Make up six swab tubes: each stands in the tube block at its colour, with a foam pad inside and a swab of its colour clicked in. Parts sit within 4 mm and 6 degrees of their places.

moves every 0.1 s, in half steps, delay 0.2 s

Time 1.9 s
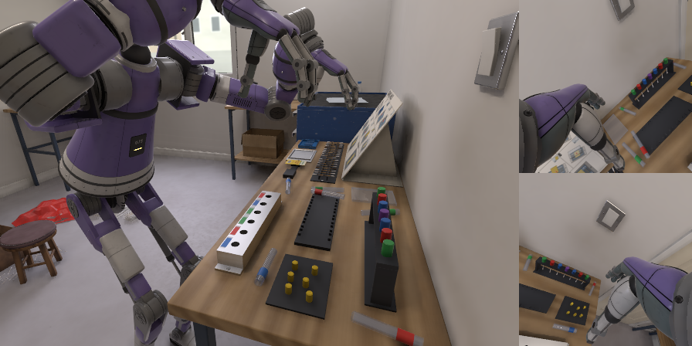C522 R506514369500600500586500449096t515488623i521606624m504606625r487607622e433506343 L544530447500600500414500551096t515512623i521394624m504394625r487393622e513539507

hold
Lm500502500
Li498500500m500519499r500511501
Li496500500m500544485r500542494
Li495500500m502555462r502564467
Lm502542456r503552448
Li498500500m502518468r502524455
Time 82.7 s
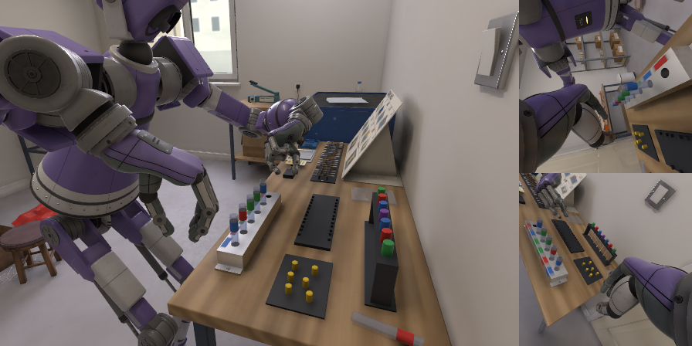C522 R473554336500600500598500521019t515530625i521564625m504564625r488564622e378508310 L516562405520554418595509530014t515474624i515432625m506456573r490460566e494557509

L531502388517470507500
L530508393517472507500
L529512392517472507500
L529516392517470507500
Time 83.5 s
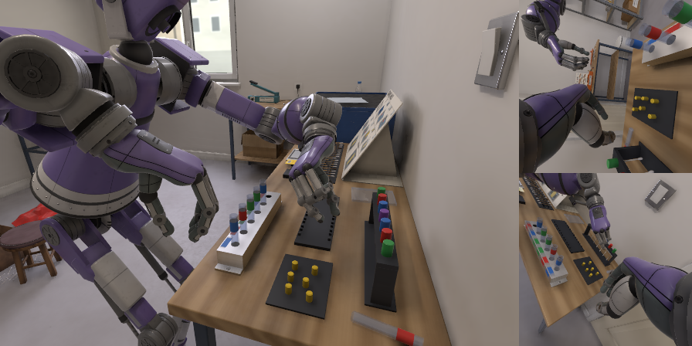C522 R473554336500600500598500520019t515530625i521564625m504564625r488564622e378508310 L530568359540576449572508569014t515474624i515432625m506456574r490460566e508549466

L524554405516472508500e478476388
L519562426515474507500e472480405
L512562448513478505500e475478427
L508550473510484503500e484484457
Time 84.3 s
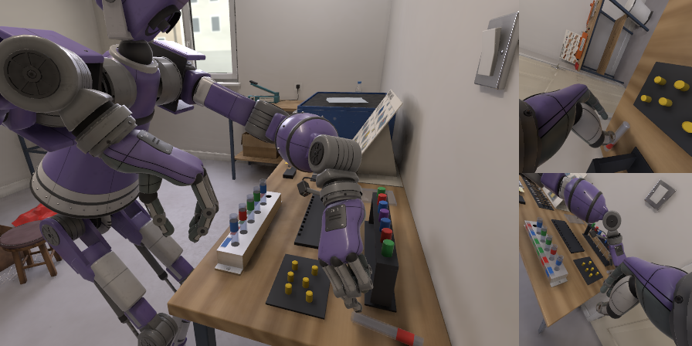C522 R473554336500600500598500521019t515530625i521564625m504564625r488564622e378508310 L537586337543586475550501587014t515474624i515432625m506456574r490460566e503540437

hold
L501516502503498500500
L501530502e499498496
L500536500e499496498
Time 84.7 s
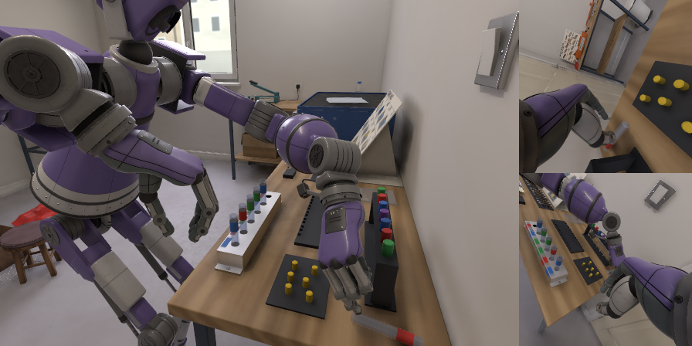C522 R473554336500600500598500521019t515530625i521564625m504564625r488564622e378508310 L537588337543587476549500587014t515474624i515432625m506456574r490460566e502541436

L502536503e499500498
L500530500e495502496
L500520500e498502497
L500510500e499500498
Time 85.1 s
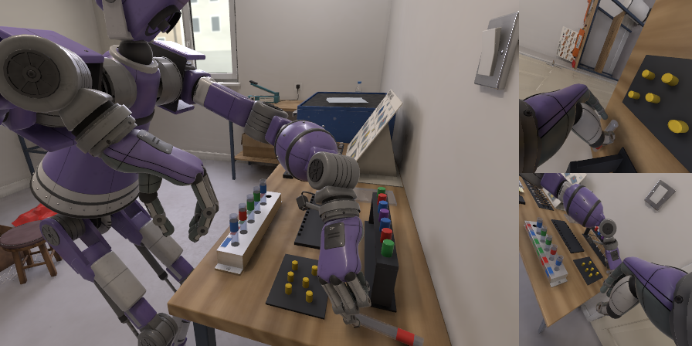C522 R473554336500600500598500521019t515530625i521564625m504564625r488564622e378508310 L537595337543587476549500587014t515474624i515432625m506456574r490460566e502541436

hold
hold
hold
L499500498501500502500t500496500i500504500
L499500498502500503500
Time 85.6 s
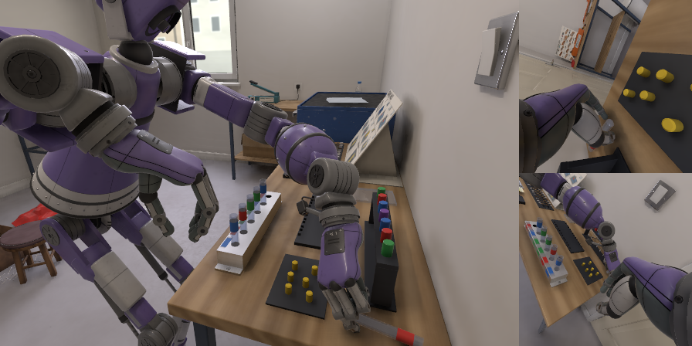C522 R473554336500600500598500521019t515530625i521564625m504564625r488564622e378508310 L537596337543587476549500587014t515474624i515432625m506456574r490460566e502541435

Lt500496500i500504500
Lt500496500i500504500
Li500504500
L500498500t500497500i500504500
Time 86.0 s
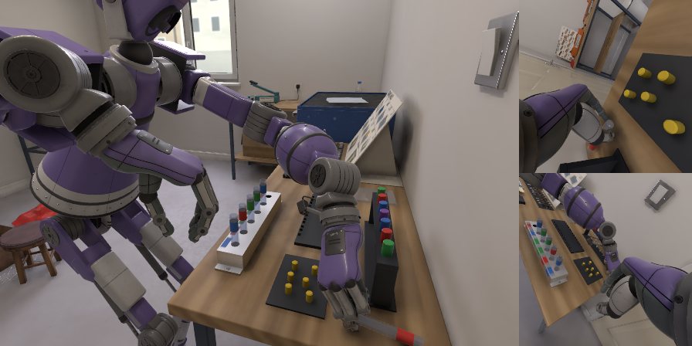C522 R473554336500600500598500521019t515530625i521564625m504564625r488564622e378508310 L537596337542588477549499587008t515469624i515436625m506456574r490460566e501540434

L500486500t500496500i500504500
L498474501t500497499i500503499
L476462507t501492497i502508497m500501497r500500498
L450458516t501487495i502513495m500500497r500500497
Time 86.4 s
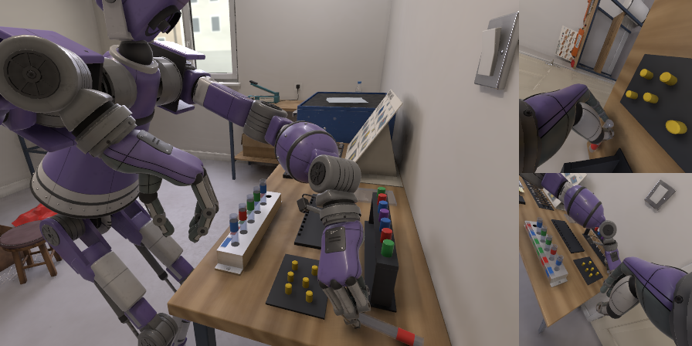C522 R473554336500600500598500521019t515530625i521564625m504564625r488564622e378508310 L537593337542588477549500587005t515467625i515439626m506456574r490460566e502539435

L427468525m500500497
L410480529t501487496m500500497r500500497
L403490529498498501500m500500497r500500497e518496543
L401496530m500500497
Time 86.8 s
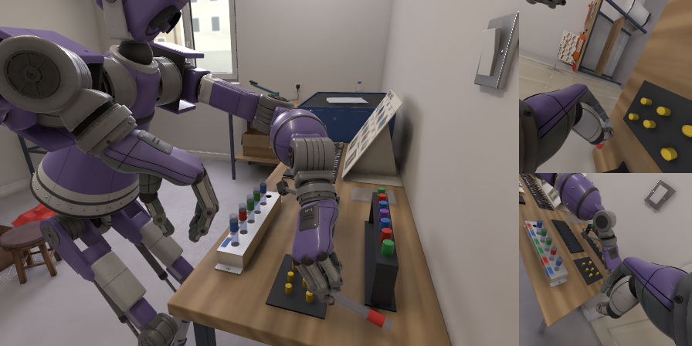C522 R473554336500600500598500521019t515530625i521564625m504564625r488564622e378508310 L522586342543587477549499587003t515466624i516440625m506456571r490460563e508537446

L401500530500500500500m500500497r500500497
L400502529
L403504529m500500497r500499497
L406508530500498500500
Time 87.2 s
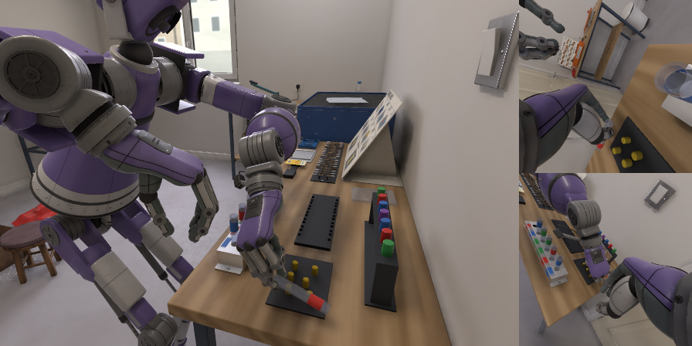C522 R473554336500600500598500521019t515530625i521564625m504564625r488564622e378508310 L500586348543587476548500588003t515466624i516440625m506456567r490459559e510539452

L406512530m500500497r500499498
L408516528e483532493
L420520525e481530491
L438524517t502487496m500499498r500499499e481528491
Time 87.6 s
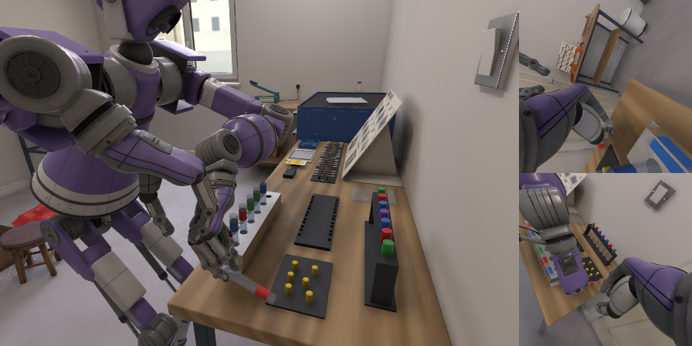C522 R473554336500600500598500521019t515530625i521564625m504564625r488564622e378508310 L480588354544587476547500588003t515466624i516440625m507456564r490458557e507547452

L467524509e487522495
L488522504e493514500
L500514500
hold
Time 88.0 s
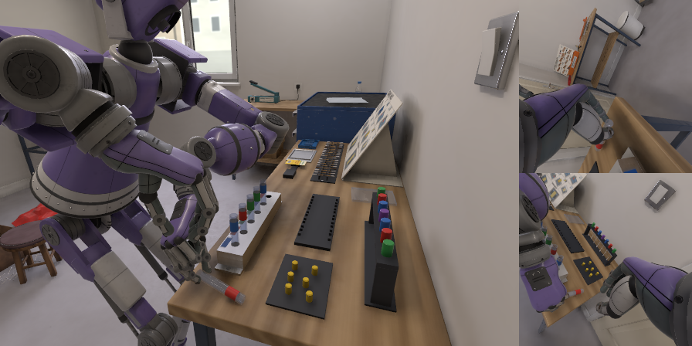C522 R473554336500600500598500521019t515530625i521564625m504564625r488564622e378508310 L471593357544587477547500588004t515466624i516440625m507455562r490457556e504552451

hold
hold
L500502500499500498500
L500504500
L500506500
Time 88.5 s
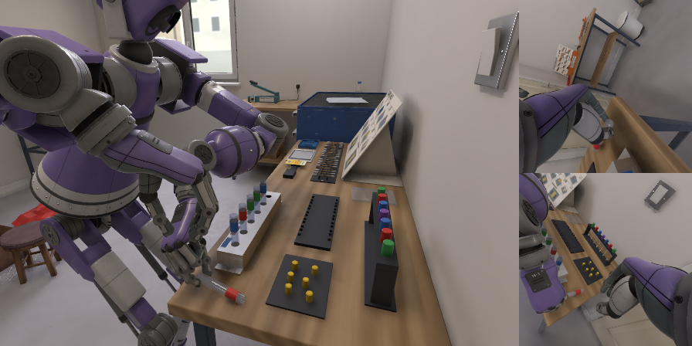C522 R473554336500600500598500521019t515530625i521564625m504564625r488564622e378508310 L472594357544587476547500588004t515466624i516440625m507455562r490457556e504552451

L500506500
hold
hold
hold
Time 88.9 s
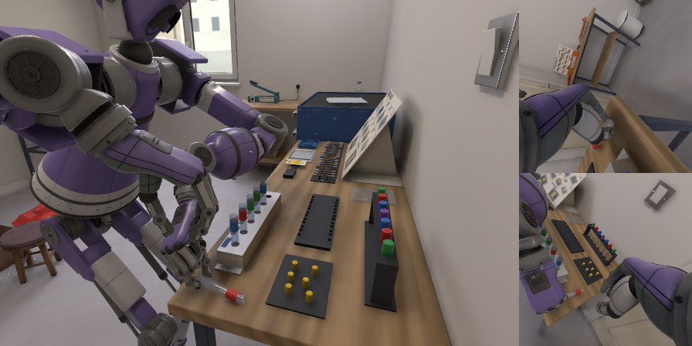C522 R473554336500600500598500521019t515530625i521564625m504564625r488564622e378508310 L472595357544586476547500588004t515466624i516440625m507455562r490457556e503553451

L500500500500498500500t501494498i501506498
L500500500500496500500t501500500i500501500
L500500500500494500500t500501500i500499500
L500500500500494500500t500501500i500498500
L500500500500494500500t500502500i500498500
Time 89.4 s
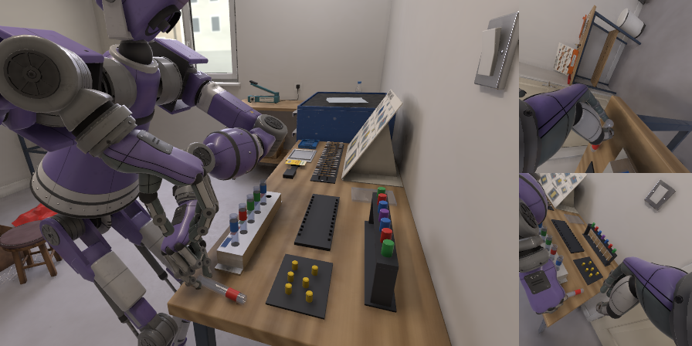C522 R473554336500600500598500521019t515530625i521564625m504564625r488564622e378508310 L472595357545586477545500589006t515468624i515439625m507455562r490457556e503553451

L500498500500494500500
L500484500
L500470500501500502500t500501500i500499500m500501505r500502504
L507464500506500513500t500502500i500498500m500501504r500503506
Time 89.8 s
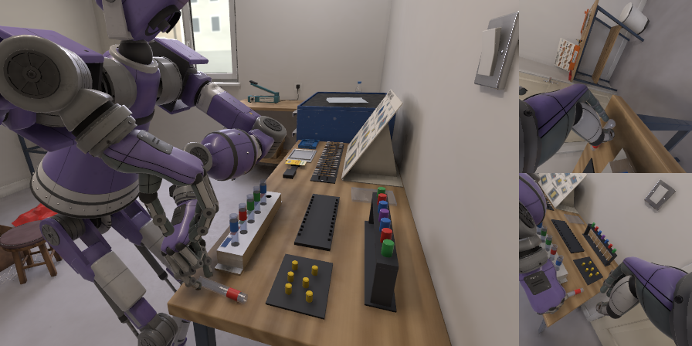C522 R473554336500600500598500521019t515530625i521564625m504564625r488564622e378508310 L472594357546587479541500591008t515470624i516437625m507455562r490457556e502554450

L516462501511500522500m500501508r500502508
L525462504515502528500m500500505
L532466507516502530500r500500504
L539470507515502531500m500500502
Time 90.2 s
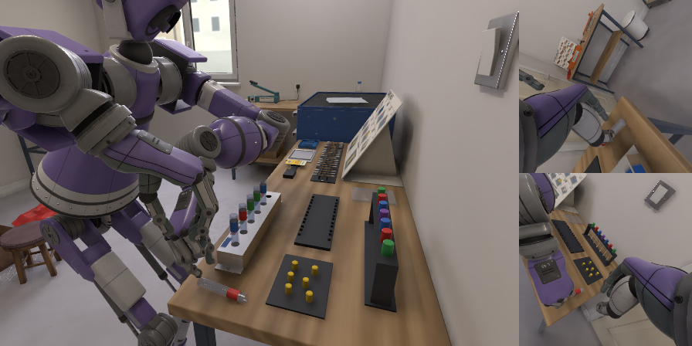C522 R473554336500600500598500521019t515530625i521564625m504564625r488564622e378508310 L474586358533593485542499591010t515471624i516435625m507456570r490460563e506547451

L542474507515502531500m499500502
L545476508516502533500r500500501
L546480507517500532500m500500502
L547484501516500530500m500500502e504482492
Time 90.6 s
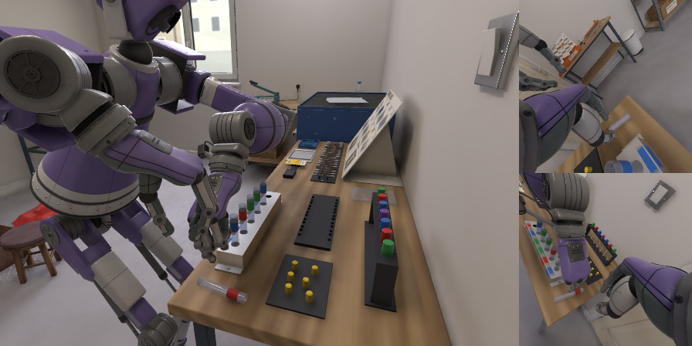C522 R473554336500600500598500521019t515530625i521564625m504564625r488564622e378508310 L482580360510599496544499590011t515471624i516435625m506456572r490460565e509541453

L541490493515502531500
L519500479515502531500
L495514469516502533500
L479522466516502530500e474502442
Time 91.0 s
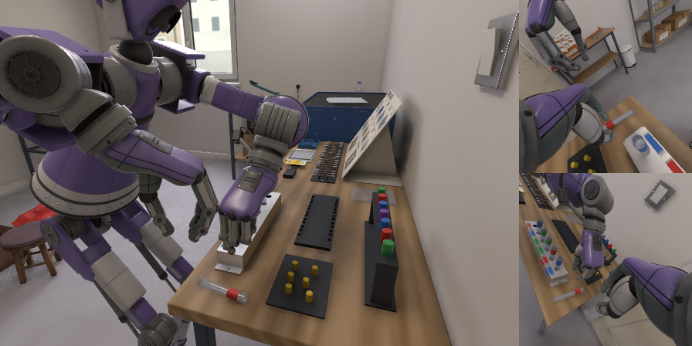C522 R473554336500600500598500520019t515530625i521564625m504564625r488564622e378508310 L489578359486599508545500589011t515471624i516435625m506456574r490460566e508540448

L474526470516502530500e475494444
L478526476514500527500e475494451
L482528481513500525500e473498455
L488522489508500519500e481500467
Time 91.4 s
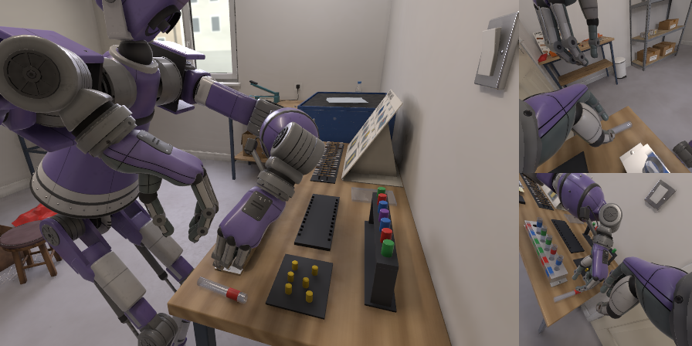C522 R473554336500600500598500521019t515530625i521564625m504564625r488564622e378508310 L484583352464591519546500589011t515471624i516435625m506456574r490460566e503539436

L494516495505500511500e489500481
hold
hold
hold
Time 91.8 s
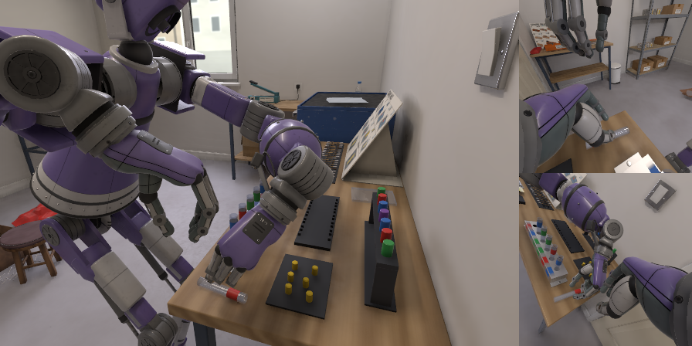C522 R473554336500600500598500521019t515530625i521564625m504564625r488564622e378508310 L482586351456587523546500589011t515471624i516435625m506456574r490460566e500539431

L503514500500498500500
L506528501500496500500
L504536502
L501538502
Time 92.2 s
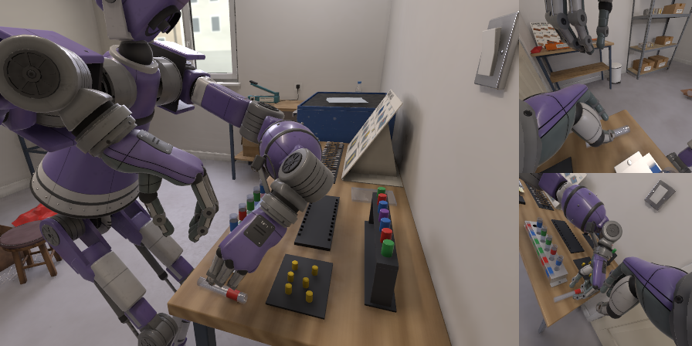C522 R473554336500600500598500521019t515530625i521564625m504564625r488564622e378508310 L482589351455587522545500589011t515471624i516435625m506456574r490460566e499541431

L500532500
L499522498
L500510500
hold
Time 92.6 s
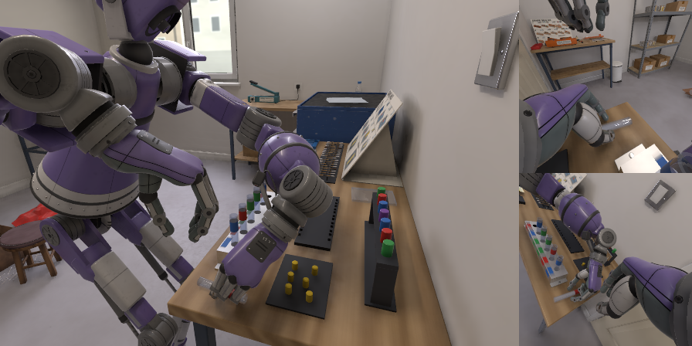C522 R473554336500600500598500521019t515530625i521564625m504564625r488564622e378508310 L482596351455587522545500589011t515471624i516435625m506456574r490460566e497544430

hold
L500500500
Lt500498500i500502500
L500502500499500498500t500496500i500504500
L500502500498500497500
Lt500497500i500504500
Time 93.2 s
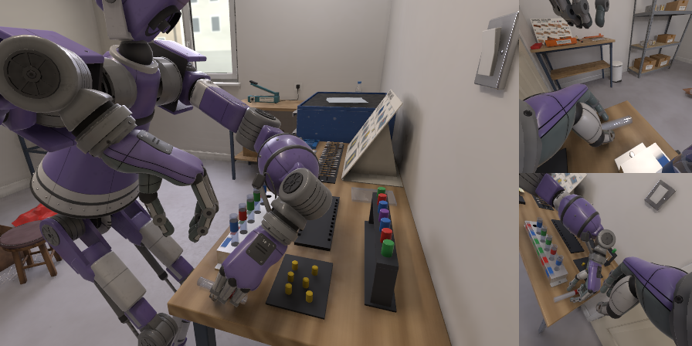C522 R473554336500600500598500521019t515530625i521564625m504564625r488564622e378508310 L482596351455587522545500589009t515471624i516436625m506456574r490460566e497544431

Lt499497500i500504500
Lt499496500i500503500
L498500501t500496499i501504499
L498488501499500498500t500491497i501509497m500500497r500500498
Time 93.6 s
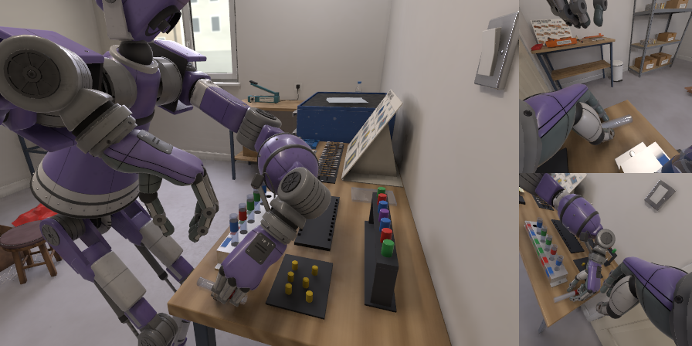C522 R473554336500600500598500521019t515530625i521564625m504564625r488564622e378508310 L482596351457588521545500589005t516468624i516439626m506456574r490460566e498544431

L500474500498500497500t501489496i502511496r500500497
L504462502492504496500t501494498i501506498m500500497
L506460505487508492500t501496499i501504499m500500497r500500497e522478521
L510458510483510490500m500500497r500500497e528470526
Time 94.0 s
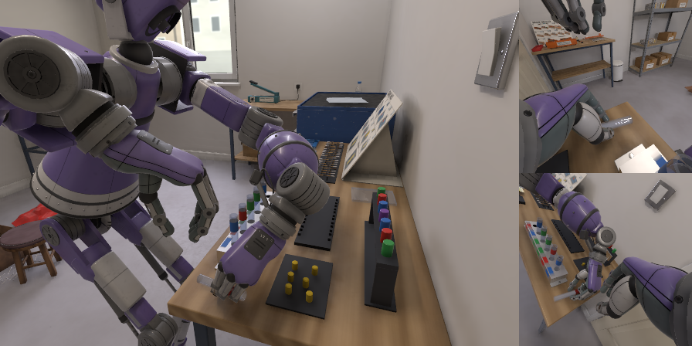C522 R473554336500600500598500521019t515530625i521564625m504564625r488564622e378508310 L482593351458589520545501589004t515467624i516441625m506456571r490460564e500543433

L514458512483510490500m500500497e529468531
L517460517483512490500t500494499i500506498m500500497r500499497e526476533
L519466521483512490500e521484534
L522468521483510490500
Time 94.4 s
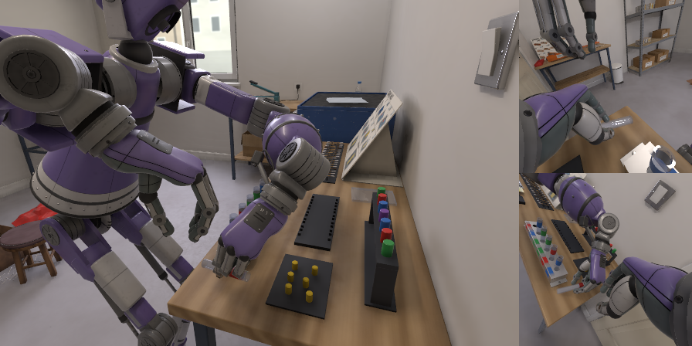C522 R473554336500600500598500521019t515530625i521564625m504564625r488564622e378508310 L485584353467594512552507585004t516468624i516440625m506456568r490460561e506536440

L524472524483510490500m500500498r500499499
L527472528482512488500
L527474532482512488500
L530472540479514488500
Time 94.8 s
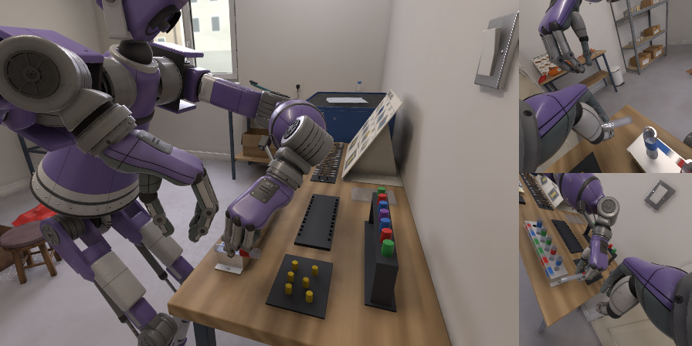C522 R473554336500600500598500521019t515530625i521564625m504564625r488564622e378508310 L490577358475597502560514579004t515468624i516440625m506456566r490459558e510534448

L535472549475516486500
L536474558474516484500t501493498i501506498
L537478562473518482500t501491498i501508498r500499499
L533482565471518484500t501493498i501506498
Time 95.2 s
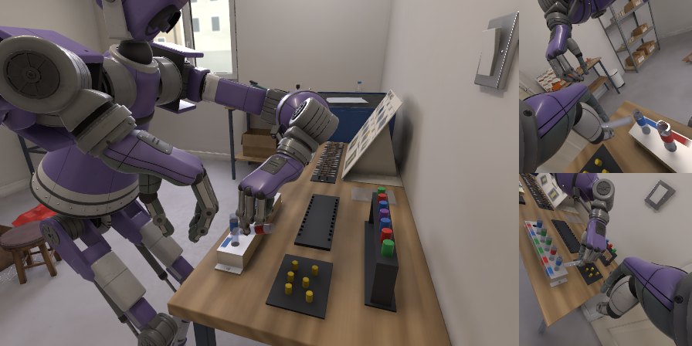C522 R473554336500600500598500521019t515530625i521564625m504564625r488564622e378508310 L498571367486598487569519569004t515468624i516440625m506456565r490458558e513535462

L528486568471518484500t501491498i501508498m500499499
L526488572473518482500t501490497i501510497r500500499
L522490573473518482500t501489497i502511497m500499498
L517494573473518482500t501488496i502512496
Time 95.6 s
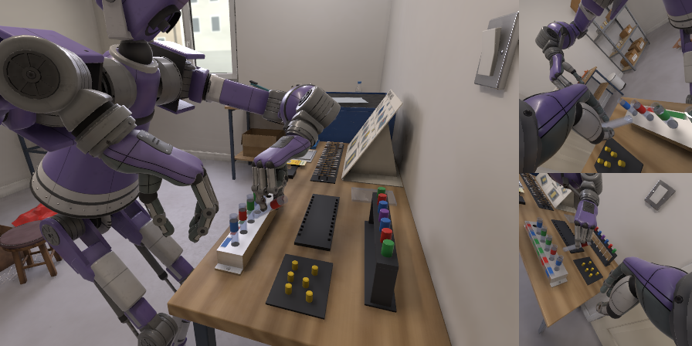C522 R473554336500600500598500521019t515530625i521564625m504564625r488564622e378508310 L505567381496594467581523555004t515467624i516440625m506455564r490457557e513538480

L514498576473518482500t501486495i502514495r500499499e478512587
L511500578471518484500e471510587
L506502579471518484500e464512584
L501506578473518482500t502487496e459512580
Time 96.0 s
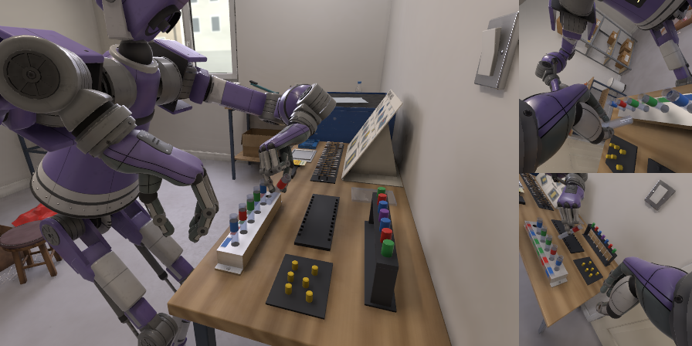C522 R473554336500600500598500521019t515530625i521564625m504564625r488564622e378508310 L509566396503585448590520539004t515467624i516440625m506455563r490457556e507542498

L498508577473518482500e456510577
L495508577470518482500e453504575
L490512576470518482500
L484516575473518482500
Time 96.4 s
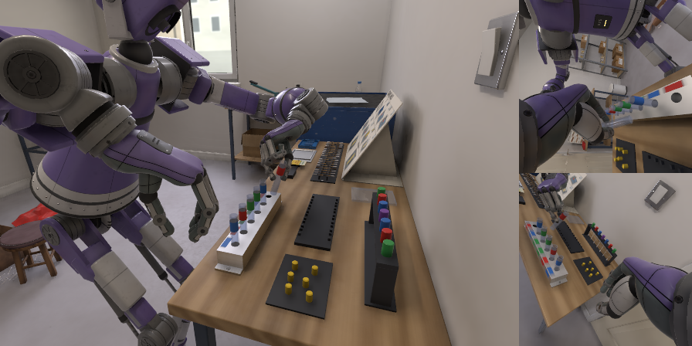C522 R473554336500600500598500521019t515530625i521564625m504564625r488564622e378508310 L509566413506572430596514523004t516467624i516441625m506455563r490456556e498543516

L482520569473518482500
L483526559474516484500
L485532545479514488500
L492530523489508491500t500491497i501509497
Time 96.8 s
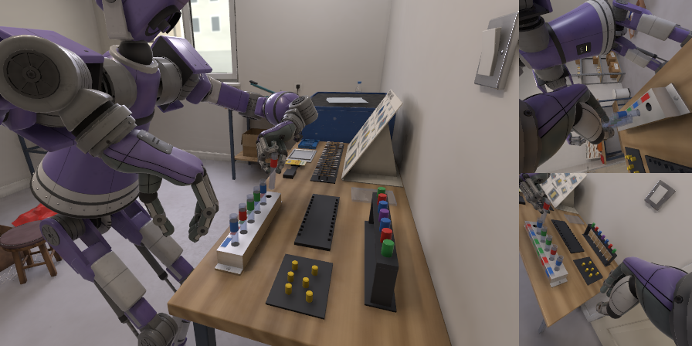C522 R473554336500600500598500521019t515530625i521564625m504564625r488564622e378508310 L505569428505554416600504508004t516467624i516441625m506455563r490456556e486543529

L497526507t500495498i501505498
L500516500m500501501r500501501
hold
Lm500501502r500501502
